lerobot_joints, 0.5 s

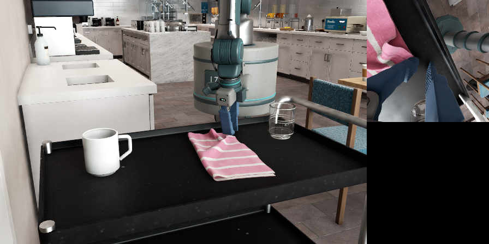R joints -15 53 120 12 19 -83, 398 115 865, -21 1 -98, -98 6 21, 22. Torso joints 335. Camera 1415 414 1215, -87 -40 -30, -42 91 -1
{"j1.pos": -14.8, "j2.pos": 52.7, "j3.pos": 120.2, "j4.pos": 12.0, "j5.pos": 19.0, "j6.pos": -83.3, "grip.pos": 24, "t1.pos": 335.4}

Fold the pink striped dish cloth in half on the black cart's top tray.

{"j1.pos": -15.5, "j2.pos": 47.0, "j3.pos": 123.7, "j4.pos": 10.1, "j5.pos": 19.9, "j6.pos": -80.6, "grip.pos": 24, "t1.pos": 335.4}
